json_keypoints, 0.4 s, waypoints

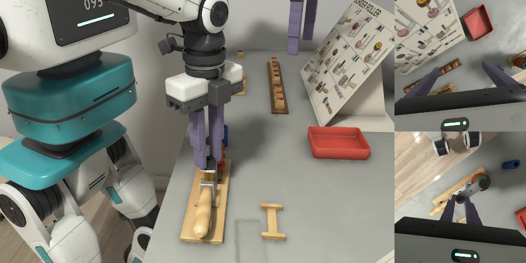R 412 -43 915, 0 0 -100, 36 93 0, 26. L 466 348 1031, 0 0 -100, 0 -100 0, 128. Base. Camera 665 -502 1272, -44 74 -50, 87 49 -4
{"right": {"points": [411.9, -43.5, 1034.7, 403.5, -64.6, 914.6, 420.2, -21.6, 914.7]}, "left": {"points": [466.5, 348.1, 1151.2, 466.6, 274.0, 1031.3, 466.3, 422.0, 1031.2]}, "base": [0.0, 0.0, 0.000]}

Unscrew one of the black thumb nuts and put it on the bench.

{"right": {"points": [411.8, -43.4, 1035.1, 422.6, -60.9, 915.0, 400.6, -25.1, 915.2]}, "left": {"points": [466.3, 348.1, 1150.9, 466.4, 274.1, 1031.0, 466.2, 422.1, 1030.9]}, "base": [-0.6, 0.0, 0.000]}
